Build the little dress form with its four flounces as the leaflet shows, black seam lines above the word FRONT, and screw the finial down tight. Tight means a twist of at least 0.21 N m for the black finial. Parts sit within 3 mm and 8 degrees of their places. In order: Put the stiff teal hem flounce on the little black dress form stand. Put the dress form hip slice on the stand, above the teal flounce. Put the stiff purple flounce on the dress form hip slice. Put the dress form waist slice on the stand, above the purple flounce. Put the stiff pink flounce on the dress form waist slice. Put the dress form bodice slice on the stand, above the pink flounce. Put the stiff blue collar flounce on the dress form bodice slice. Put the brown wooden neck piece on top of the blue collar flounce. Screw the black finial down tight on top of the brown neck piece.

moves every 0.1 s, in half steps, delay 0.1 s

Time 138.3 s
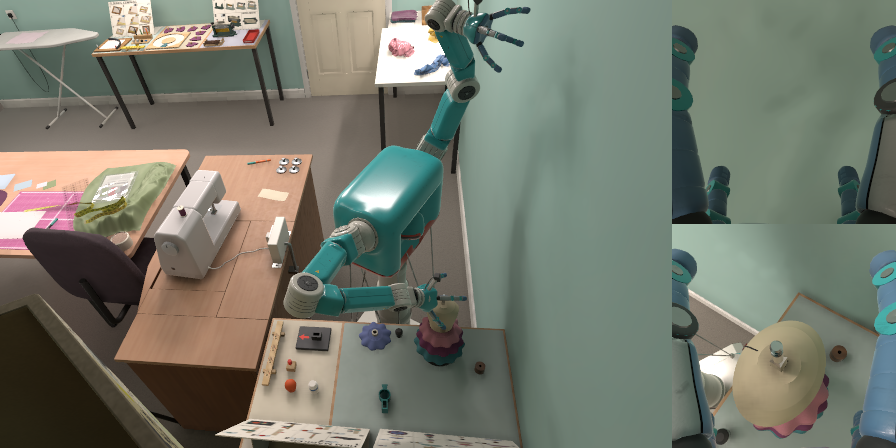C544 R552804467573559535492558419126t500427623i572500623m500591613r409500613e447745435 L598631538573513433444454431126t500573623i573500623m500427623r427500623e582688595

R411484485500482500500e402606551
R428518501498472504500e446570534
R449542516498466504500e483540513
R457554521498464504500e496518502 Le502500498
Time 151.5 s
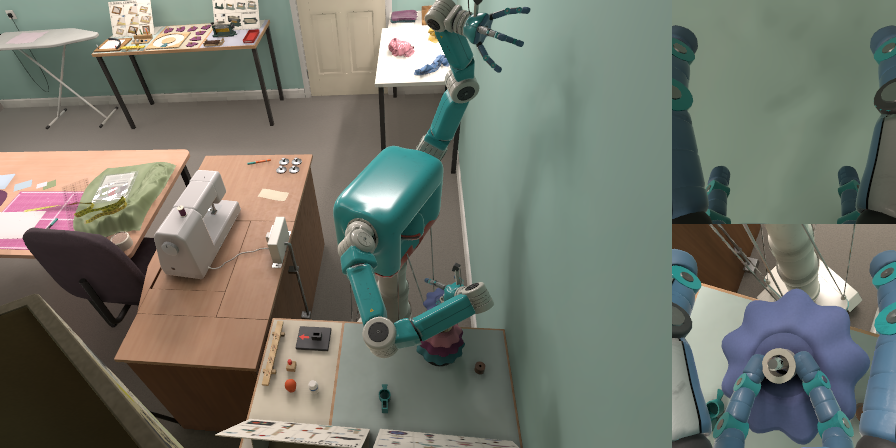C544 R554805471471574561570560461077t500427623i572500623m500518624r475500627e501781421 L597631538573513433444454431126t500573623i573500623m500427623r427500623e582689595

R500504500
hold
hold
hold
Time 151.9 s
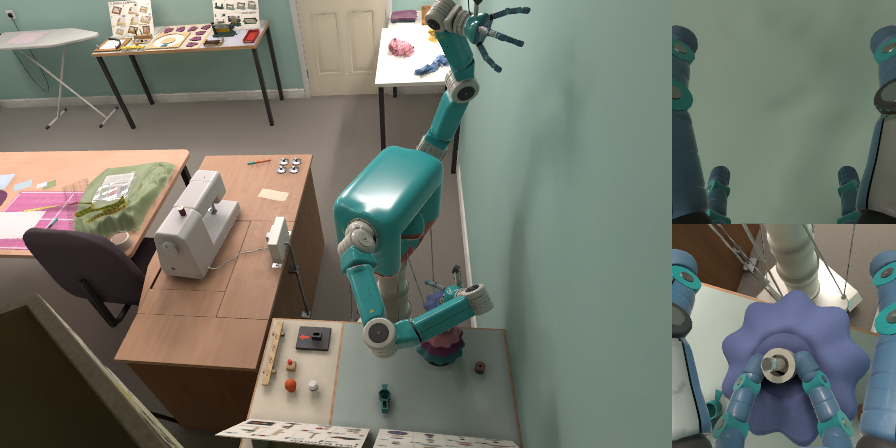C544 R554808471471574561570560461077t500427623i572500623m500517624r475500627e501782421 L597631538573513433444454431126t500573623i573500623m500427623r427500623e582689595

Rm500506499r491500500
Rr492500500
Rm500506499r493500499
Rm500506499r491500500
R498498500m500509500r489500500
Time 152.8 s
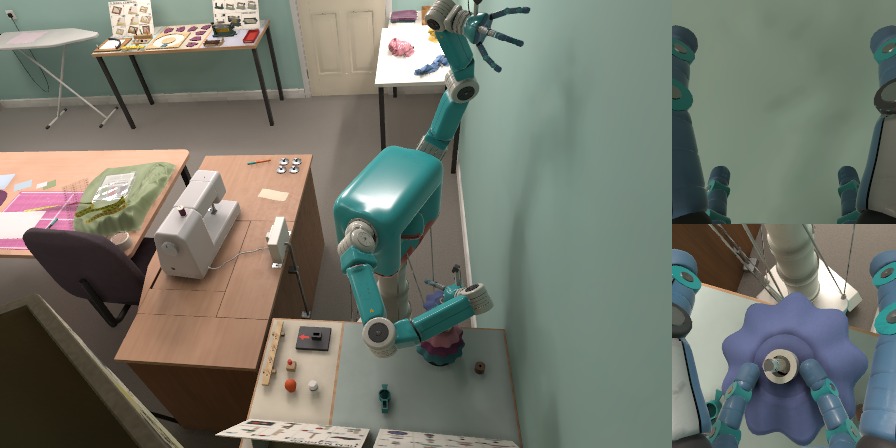C544 R554807471471574561570560461085t500427623i572500623m500525622r464500627e501782421 L597631539573513433444454431126t500573623i573500623m500427623r427500623e582689595

Rm500514502r496500501
hold
hold
hold
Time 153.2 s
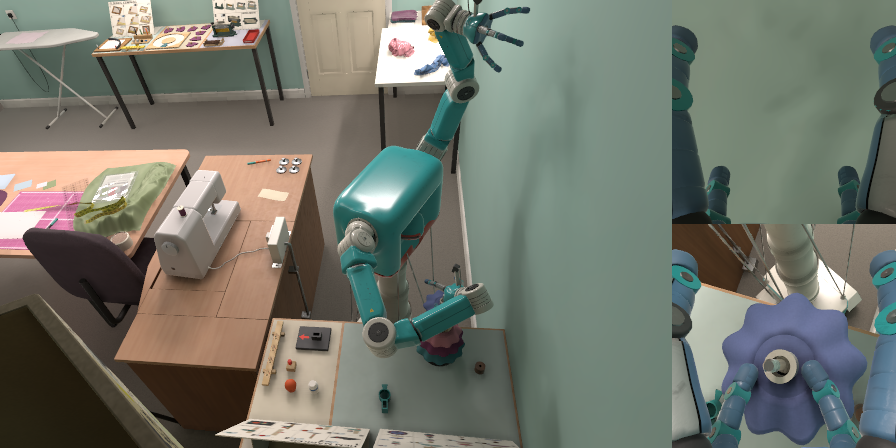C544 R554807471472574561570559461087t500427623i572500623m500527622r463500627e501782421 L597631539573513433444454431126t500573623i573500623m500427623r427500623e582689595

R499474492t500515500i492500500m500511501r498500496
R505444482t500519500i488500500
R521426462500502500500t500518500i489500500m500506500e516444497
R538426449500504500500t500514499i490500499e526434500
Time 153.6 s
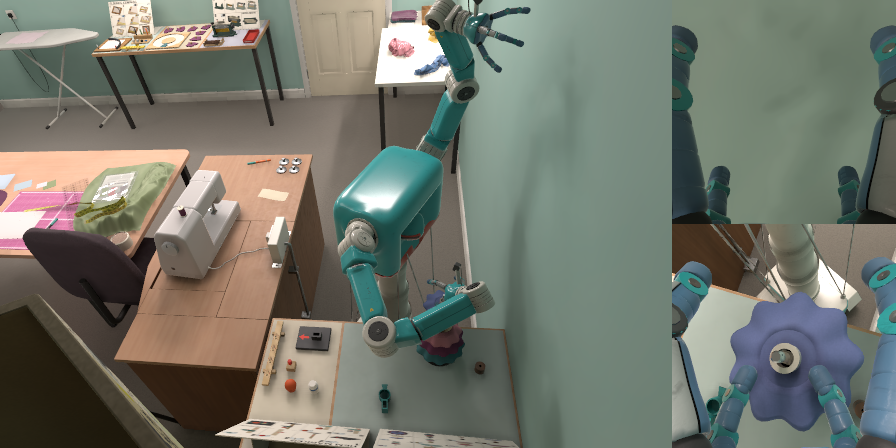C544 R555802469471574561570560461083t500440624i565500624m500537623r462500625e501779421 L597631538573513433444454431126t500573623i573500623m500427623r427500623e582689595

R560442445500510496500t500513500i490500500e536442505
R580464448500514494500t500511500i489500500e551460512
R590480449500516494500t500508500i488500500
R591496455499518492500i489500500
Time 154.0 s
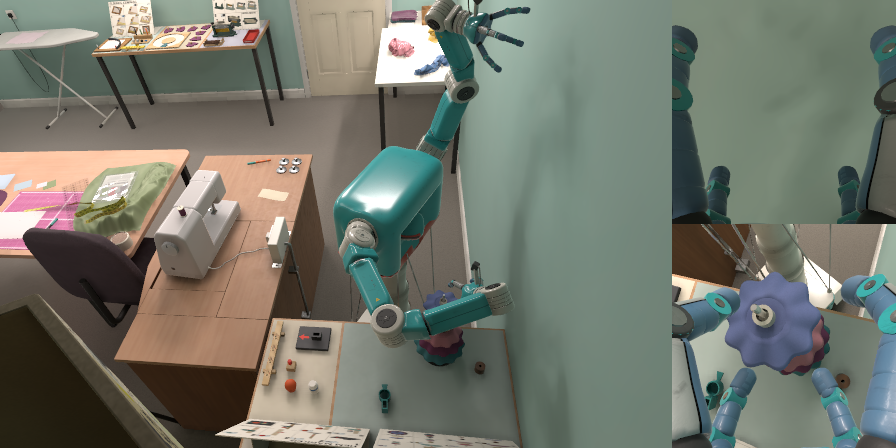C544 R567790458477574563568558456069t500457623i553500623m500539623r461500623e509767422 L597631538573513433444454431126t500573623i573500623m500427623r427500623e581689595

R577530462499522490500t500501500i498500500m500499500r501500500
R562562471499524490500t500505499i496500500m500493499r507500499
R539588483499522492500t500501500i495500500m500500499r500500499
R520600495501520492500m500502500r498500500
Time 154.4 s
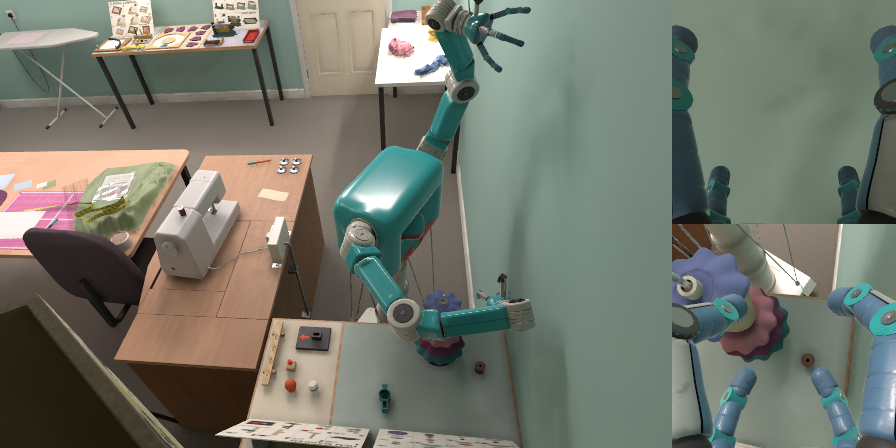C544 R584796449491575565564555446063t500461623i545500623m500538623r462500623e519770426 L597631538573513433444454431126t500573623i573500623m500427623r427500623e581689595

R506604502501518492500t500498500
R498604504501516492500
R497604508500514494500
R497606508500514494500
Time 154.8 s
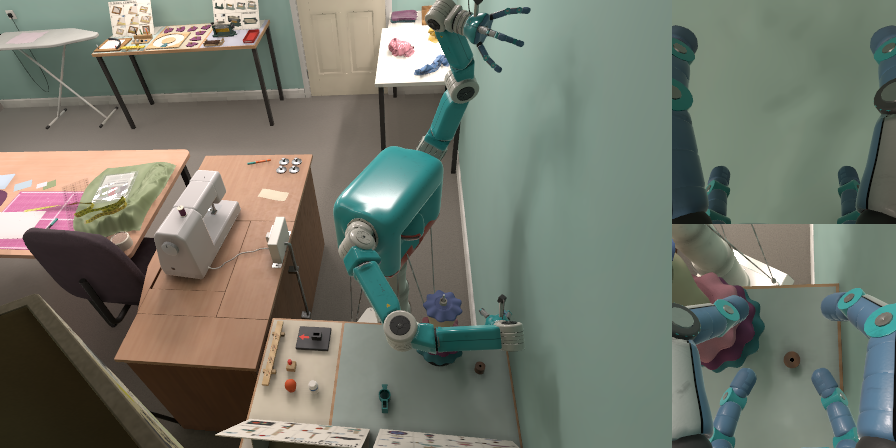C544 R587819449504575566559552438064t500461623i540500623m500539623r461500623e514782425 L597631538573513433444454431126t500573623i573500623m500427623r427500623e581689595

R497606508502516494500
R493606509504516494500
R493606509502516494500
R496604506502514494500
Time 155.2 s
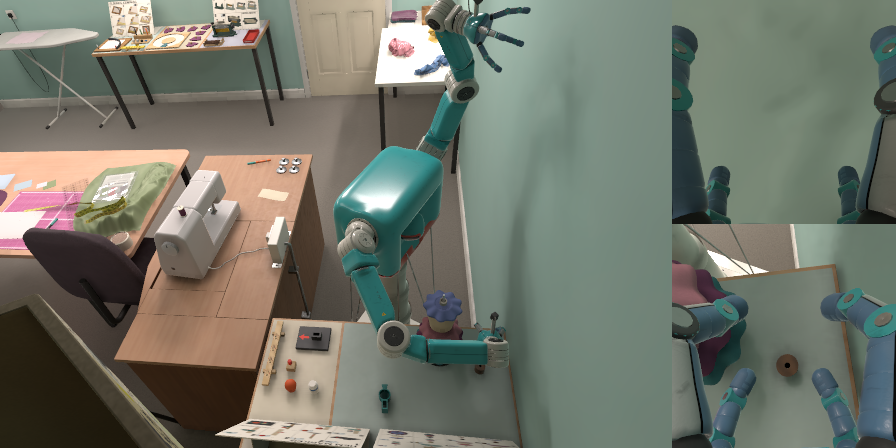C544 R587842451514573566554550433065t500461623i540500623m500539623r461500623e508795426 L597631538573513433444454431126t500573623i573500623m500427623r427500623e581689595

R498596506502512494500
R496584504500508496500
R496556502500504498500
R498528500
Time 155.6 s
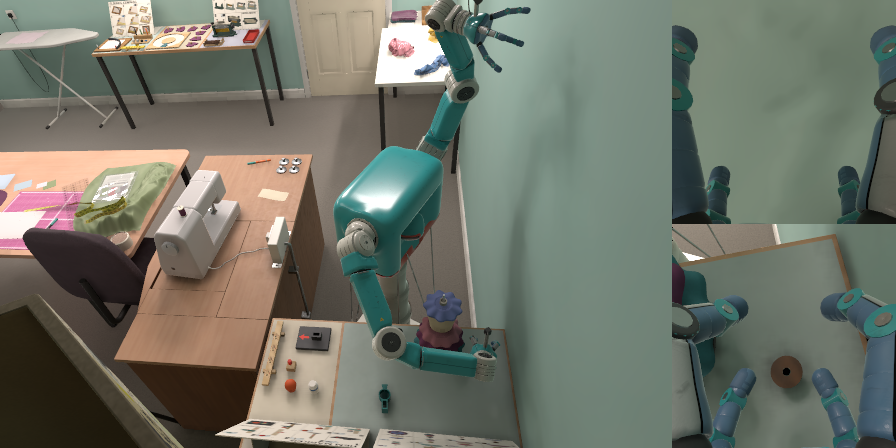C544 R587864452523572566550549429065t500461623i540500623m500539623r461500623e506806431 L597631538573513433444454431126t500573623i573500623m500427623r427500623e581689595

R500508500
hold
hold
hold
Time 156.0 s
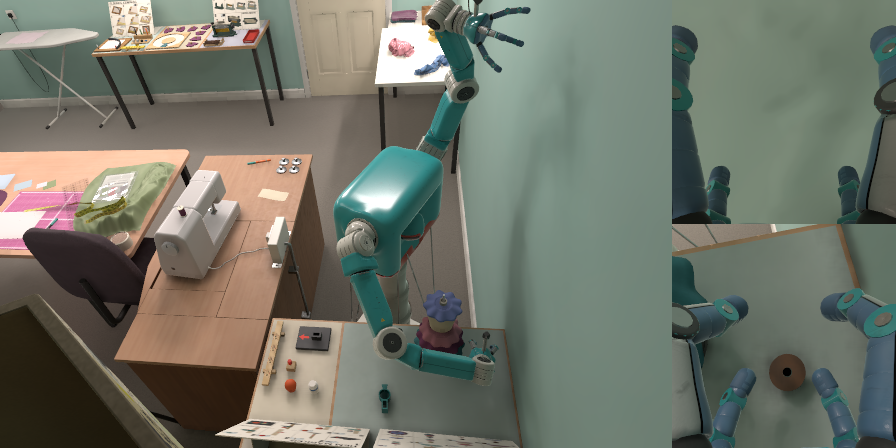C544 R587868452523572566550549429065t500461623i540500623m500539623r461500623e507809432 L597631538573513433444454431126t500573623i573500623m500427623r427500623e581689595

R502516500
R504534500e517510513
R504542502
R504536500
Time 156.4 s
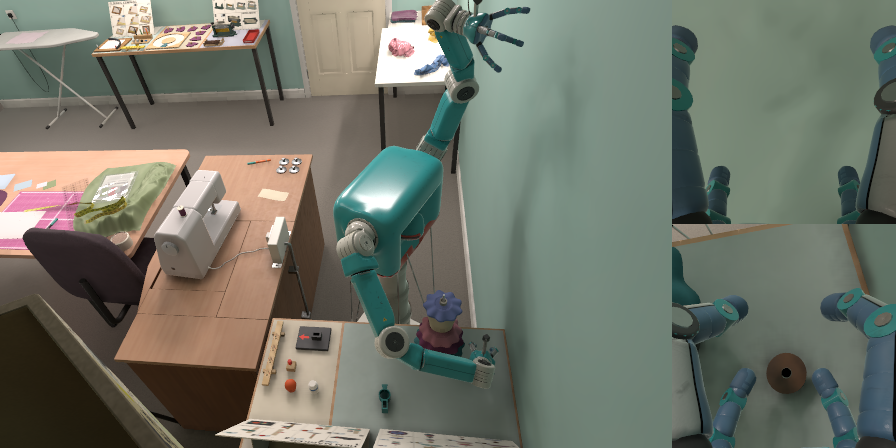C544 R587873452523572566550549429065t500461623i540500623m500539623r461500623e508810434 L597631538573513433444454431126t500573623i573500623m500427623r427500623e581689595

R500532500498502500500
R498524500
R498516500
R500508500
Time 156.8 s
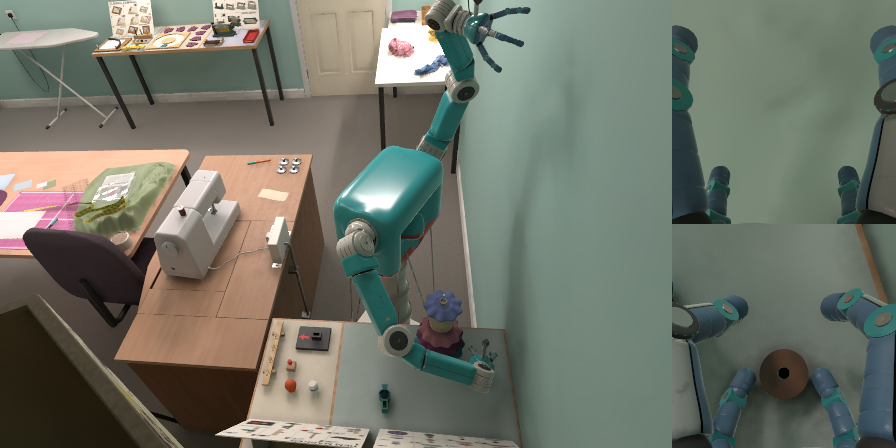C544 R587880452524572565549549428065t500461623i540500623m500539623r461500623e511813437 L597631538573513433444454431126t500573623i573500623m500427623r427500623e582689595

hold
hold
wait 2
Rm500491500r509500500
Rm500494502r506500502
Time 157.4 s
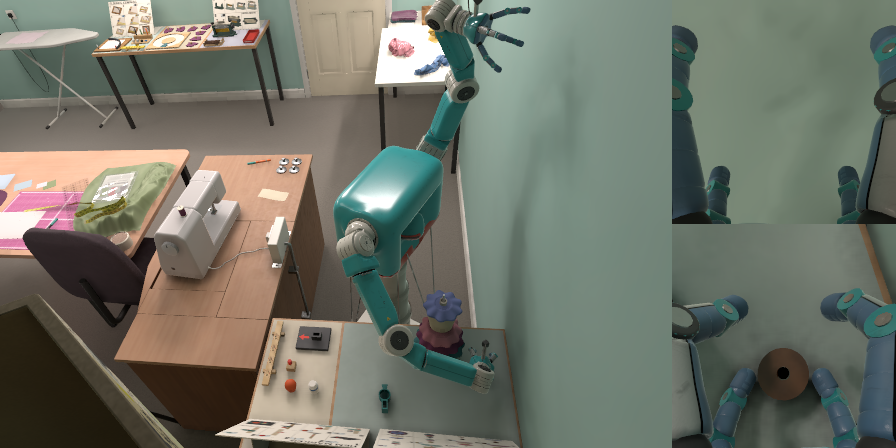C544 R588881451524572565549549428065t500461623i540500623m500539623r461500623e512813437 L597631538573513433444454431126t500573623i573500623m500427623r427500623e582689595

Rm500494502r506500502
Rm500494502r506500502
Rm500492500r508500500
Rm500491500r509500500
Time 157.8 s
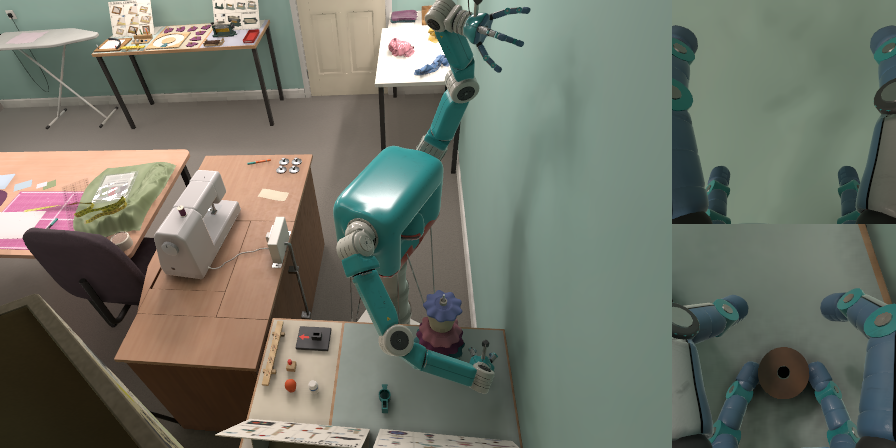C544 R588881451524572565549549428058t500461623i540500623m500532625r468500626e512813437 L597631538573513433444454431126t500573623i573500623m500427623r427500623e582689595

Rm500491499r510500499
Rm500491499
hold
hold
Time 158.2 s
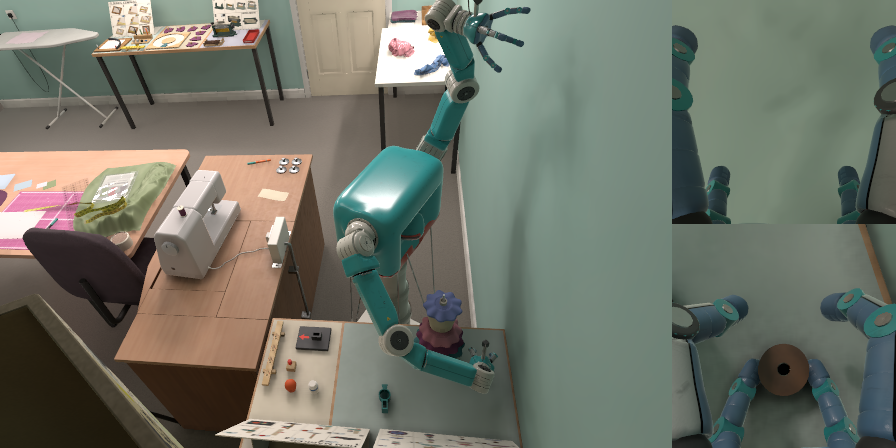C544 R588881451524572565549549428056t500461623i540500623m500530626r470500626e512813437 L597631538573513433444454431126t500573623i573500623m500427623r427500623e582689595

R498484502m500491498
R498470500
R498452500
R500438502
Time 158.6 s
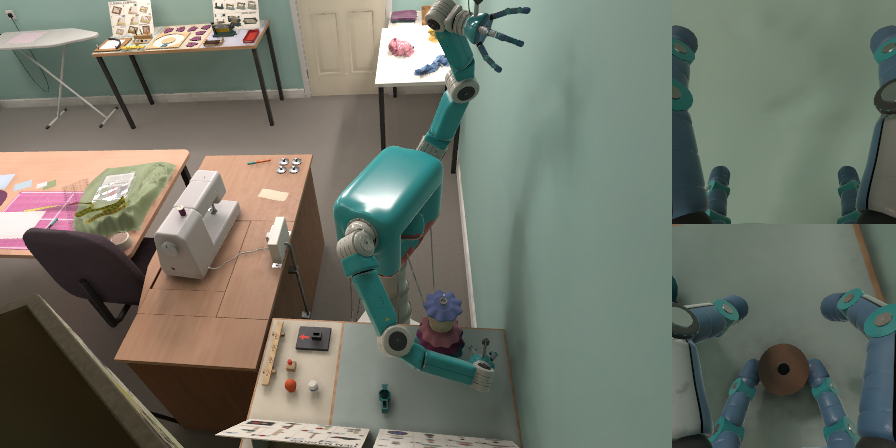C544 R587877451524572565549549428056t500461623i540500623m500530627r470500627e510812436 L597631538573513433444454431126t500573623i573500623m500427623r427500623e582689595

R500436502
R500442500502500500500
R500458500
R500476500
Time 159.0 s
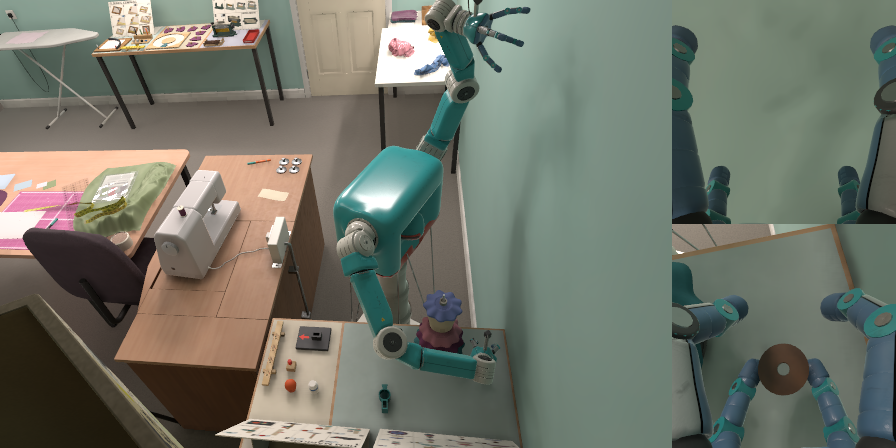C544 R588865451524572565549549428055t500461623i540500623m500530627r470500627e507808432 L597631538573513433444454431126t500573623i573500623m500427623r427500623e582689595

R500488500
hold
hold
hold
R496468502e493480488
